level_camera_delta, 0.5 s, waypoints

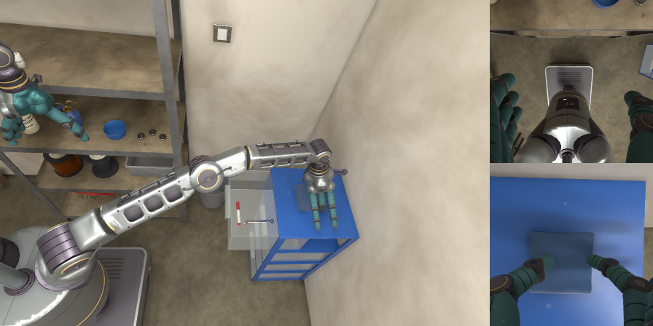R 499 1107 632, 32 95 -2, 6 -4 -100, 63, tips 0 -49 231, 37 163 208, 0 42 234, -37 161 210. L -637 865 686, 0 100 0, 100 0 5, 202, tips 0 120 232, 37 -117 234, 0 -117 234, -37 -117 234. Camera 2049, 10 81 58, 99 -13 0

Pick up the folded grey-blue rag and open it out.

R511512501501500497501t500501500i500503498m500503501r500504496 L499500500500500500500
